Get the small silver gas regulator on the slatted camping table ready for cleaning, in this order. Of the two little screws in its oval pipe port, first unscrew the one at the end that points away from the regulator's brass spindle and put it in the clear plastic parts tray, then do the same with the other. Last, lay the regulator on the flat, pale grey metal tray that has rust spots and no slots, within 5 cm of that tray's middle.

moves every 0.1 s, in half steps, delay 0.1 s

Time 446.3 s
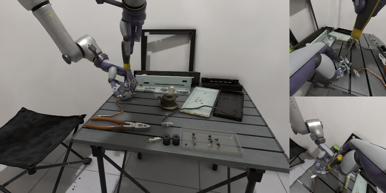C523 R484532413489599513507488599014t513536636i524569638m505564638r489528571 L478574425519579441405500469031t517471636i524427637m505422637r489472570

R501500501501542504500 Li501504499m499516494
R501500501501548504500 Lt496480494i501505499m499516494
R500498500501552504500 Lt496479494i501505499m499516494
R501498501500552506500 Li501505499m499517494
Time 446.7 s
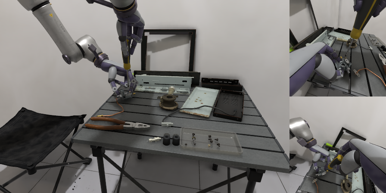C523 R484532413490598517540488591014t513536636i524569638m505564638r489528571 L478574425519579441405500469031t517471636i524427637m506422637r489472570

R501500501500556506500 Li501505499m499517494
R497500503500566506500 Li501505499m499517494
R499500499500574508500t505519494m500497498 Li501505499m499516494
R501500499501582510500 Li501505499m499516494
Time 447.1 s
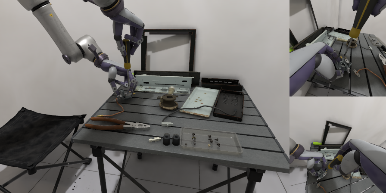C523 R484532413494598521577491563014t513536636i524569638m505564638r489528571 L478574425519579441405500469031t517471636i524427637m505422637r489472570

R501500499501590510500 Li501505499m499516494
R496500498501598510500t505520493i499482493 Lt496480494i501505499m499516494
R496500498501604510500t505522493i499481493m500496498 Li501505499m499516494
R496502501501608510500 Li501505499m499516494
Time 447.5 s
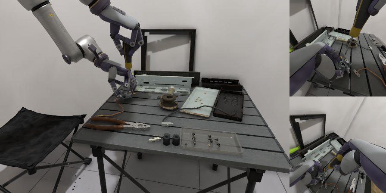C523 R484531412503597524600497499014t513536636i524569638m506563637r489528571 L478574425519579441405500469031t517471636i524427637m505422637r489472570

R499502501501608513500t505523492i499480493 Li501505499m499516494
R497500500502604511500 Li501505499m499516494
R499500501501588510500t505522492 Li501505499m499516494
R499502501501566507500 Li501505499m499516494
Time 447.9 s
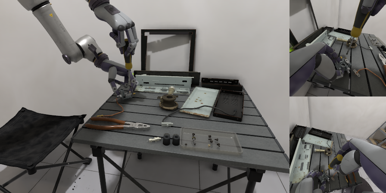C523 R483531412512598518569505428014t513536636i524569638m506563637r489528571 L478574425519579442405500469031t517471636i524427637m506422637r489472570

R501506499501538504500 Li501505499m499516494
R501510499t504521493i499481493m500497499 Li501505499m499516494
R503512500 Li501505499m499516494
R503510500 Li501505499m499516494
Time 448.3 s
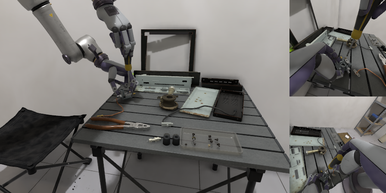C523 R483533412513598516551507414014t514536636i524569638m506563637r489528571 L478574425519579442405500469031t517471636i524427637m506422637r489472570

Li501505499m499516494
R501502501t504520494 Li501505499m499516494
Li501505499m499516494
Rt504519494i499482493 Li501505499m499516494
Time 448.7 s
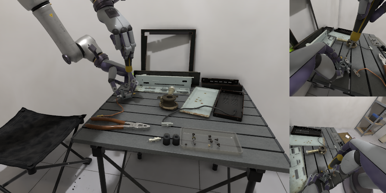C523 R483534412513598516551507414014t513536636i524569638m505563637r489528571 L478574425519579441405500469031t517471636i524427637m505422637r489472570

Rm500498499 Li501505499m499516494
R499502501t504518494i499483494 Li501505499m499516494
R497506500 Li501504499m499516494
R497510500 Li501504499m499516494
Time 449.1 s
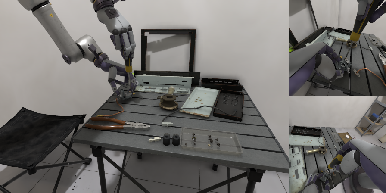C523 R483534412513598516551507414014t513536637i524569638m505563637r489528571 L478574425519579441405500469031t517471636i524427637m505422637r489472570

R500510500 Lt497480495i501504499m499516494
Li501505499m499516494
R500506500t504520494i499482494m500497499 Li501505499m499517494
Li501505499m499517494
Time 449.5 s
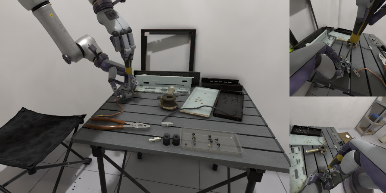C523 R483535412513598516551507414014t513536636i524569638m505563637r489528571 L478574425519579441405500469030t517471636i524427637m505422637r489472570

Lt495481495i501505499m499516494
R500504500 Lt495482495i501504499m499516494
R500496500 Lt495483495i501504499m499515494
R500490500t504518494i499483494m500498499 Li501504499m499515494
R499492501 Li501503499
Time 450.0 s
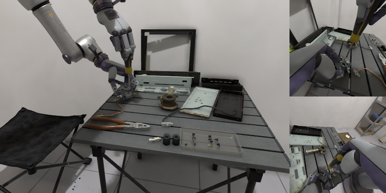C523 R483535412513598516551507414014t513536637i524569638m505563637r489528571 L478574425519579442405500469031t517471636i524427637m506422637r489472570

Rt504517495i499484494 Li501504499m499515495
R499502501t504516495m500498499 Lt496481495i501504499m499515495
Lt496480494i501505499m499516494
Lt496479494i501505499m499516494
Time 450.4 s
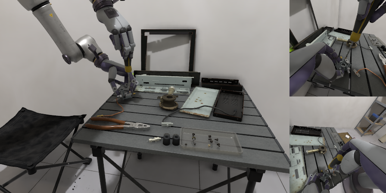C523 R482534413513598516551507414014t513536637i524569638m505564637r489528571 L478574425519579442405500469031t517471636i524427637m506422637r489472570

R501500501t504518494i499483494 Li501505499m499516494
Li501505499m499516494
Lt496480494i501505499m499516494
Rt504520494i499482494m500497499 Li501505499m499516494
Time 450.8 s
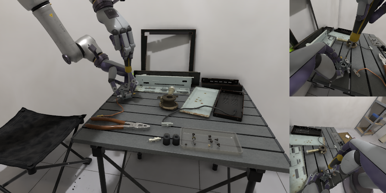C523 R482534413513598516551507414014t513536636i524569638m505563637r489528571 L478574425519579442405500469031t517471636i524427637m506422637r489472570

R500502500 Li501505499m499516494
R499504499t504520493i499482493 Li501505499m499516494
R499508499 Li501505499m499516494
R500510500t504518494i499483494m500498499 Li501505499m499516494
Li501505499m499516494
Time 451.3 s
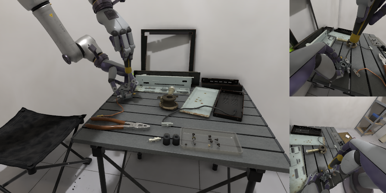C523 R482535412513598516551507414014t513536636i524569638m506563637r489528571 L478574425519579441405500469030t517471636i524427637m506422637r489472570

Rt504520494i499482494m500498499 Li501505499m499516494
R500506500t505521493i499482493m500497498 Li501505499m499516494
Lt495481495i501505499m499516494
R500506500500496500500 Li501505499m499516494
R501506501499480499500t505522492i499481493 Li501505499m499516494
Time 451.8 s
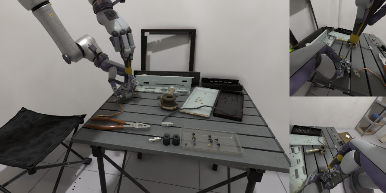C523 R482536413513598516551507414014t513536636i524569638m505563636r489528571 L478574425519579441405500469030t518471636i524427637m505422637r489472570

R500506500499458496500t505524492i499480493m500496499 Li501504499m499516494
R500504497499434493500t505525491 Lt494482495i501504499m499515494
R500504497498420491500t504526491i498479492m500495499 Li501504499m499515494
R501506499498408491500t504525491m500496498 Li501504499m499515495
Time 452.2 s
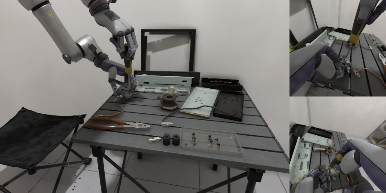C523 R483536413511597520579504439013t514536636i524569638m506563637r489528571 L478574425519579441405500469030t518471636i524427637m506422637r489472570

R504504499498402491500t504524491i499480492 Li501504499m499515495
R500504497498396489500t504522492m500498499 Li501504499m499515494
R500504500498394489500i499481493 Li501504499m499515494
R500504500498398489500 Li501504499m499515494
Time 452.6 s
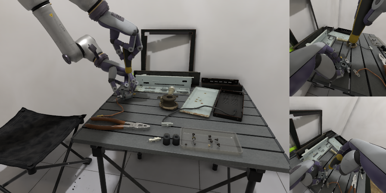C523 R483536413502597523599496510013t514536636i524569638m506563636r489528571 L478574425519579441405500469030t518471636i524426637m506422637r489472570

R501504501498404489500i499480492 Li501504499m499515494
R503504503498410491500 Li501504499
R503504500498416491500 Lt494481495i501505499
R503504500499422493500 Li501505499m499516494
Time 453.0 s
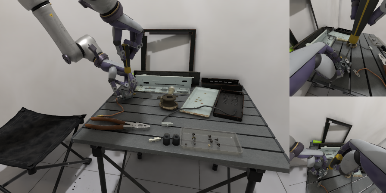C523 R484535413494598519568490573013t514536636i524569638m506563637r489528571 L478574425519579441405500469030t518471636i524426637m506422637r489472570

R504504502500430494500t503523492m500497499 Lt494481494i501505499m499516494
R504504502500438494500 Li501505499m499516494
R501504501500442494500 Li501504499m499515495
R500506503500444494500 Lt494482495i501505499m499516495
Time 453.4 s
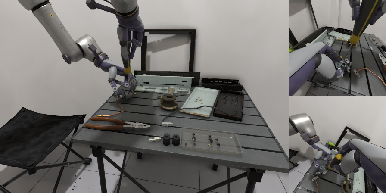C523 R484535413490599514523489597013t514536636i524569638m505563637r489528571 L478574425519579441405500469030t518471636i524426637m506422637r489472570

R500504503500448494500 Lt494481495i501505499
R500504500502452496500 Li501505499m499516494
R499506501502458496500 Li501505499m499516494
R501506501501462499500 Lt494482495i501504499m499516494
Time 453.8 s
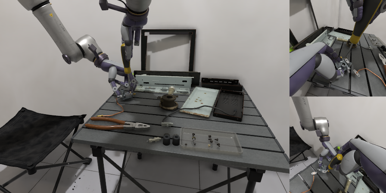C523 R484535413490599509485490598013t514536636i524569638m506563637r489528571 L478574425519579442405500469030t518471636i524426637m506422637r489472570

R501504501501462499500 Li501504499m499515494
R501504501501464499500 Lt494483495i501504499m499515494
R497504503501466499500 Lt494484495i501503499m499515495
R500506500501468499500 Li501504499m499515495
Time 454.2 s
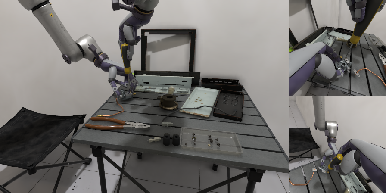C523 R483535414491599506458491590013t514536636i524569638m505563637r489528571 L478574425519579442405500469030t518471636i524426637m506422637r489472570

R501506501500470500500 Lt494482495i501504499m499515495
R499506499500480500500 Lt494480494i501505499m499516494
Lt494479494i501506499m499517494
R501506501500496503500 Li501506499m499517494
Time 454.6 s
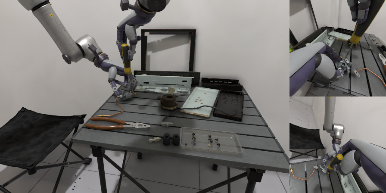C523 R483535413492600504443492582013t514536636i524569638m505563637r489528571 L478574425519579442405500469030t518471636i524426637m505422637r489472570

Lt494480494i501505499m499516494
Li501505499m499516494
Lt494481495i501504499m499516494
R500498500 Lt493482495i501504499m499516494
R500490500 Li501504499m499515494
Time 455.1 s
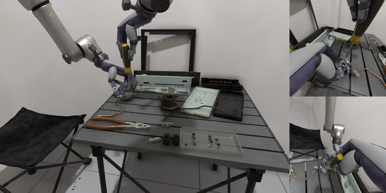C523 R483535413491600504442492581013t514536636i524569638m506563637r489528571 L478574425519579442405500469030t518471636i524427637m505422637r489472570

R499486501501510501500 Li501504499m499515495
R500486503501526504500 Lt495482495i501504499m499515495
R501488501501534504500 Li501504499m499515495
R500490500500536503500 Li501504499m499515494
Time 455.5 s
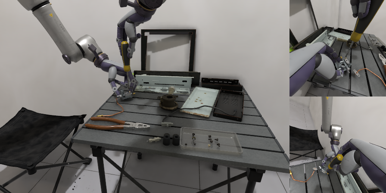C523 R483533414490599505450490586013t514536636i524569638m505563637r489528571 L478574425519579441405500469031t516471636i524427637m505422637r489472570

R502496496500534503500 Li501504499m499515494
R502500496500532503500 Li501504500m499515495
R501500499500532503500 Lt496481494i501504499m499515494
R499500501499530501500 Li501504499m499515494
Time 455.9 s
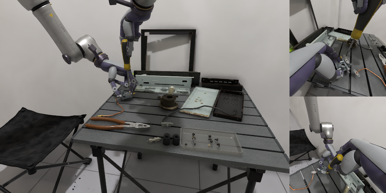C523 R484532413488599509474488596013t514536636i524569638m506563637r489528571 L478574425519579441405500469031t516471636i524427637m506422637r489472570

R499498501499530501500t503522493m500497499 Lt496482495i501504499m499515495
R501496501500534503500 Lt496481495i501504499m499515495
R500498503500540503500 Lt496479494i501505499m499516494
R499498501500542503500 Li501505499m499516494
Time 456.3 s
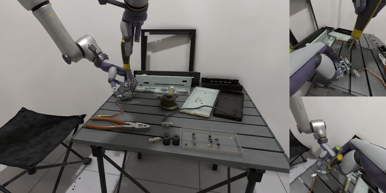C523 R484532413488599511498488599013t513536636i524569638m506563637r489528571 L478574425519579441405500469031t516471636i524427637m505422637r489472570

R499498501500542503500t503521493i499481494m500497499 Li501505499m499516494
R501498501501544504500 Li501505499m499516494
R499500501501550504500t504519494i499482494m500498499 Lt496480494i501505499m499516494
R500500500501554504500t504518494i499484494 Li501504499m499516494
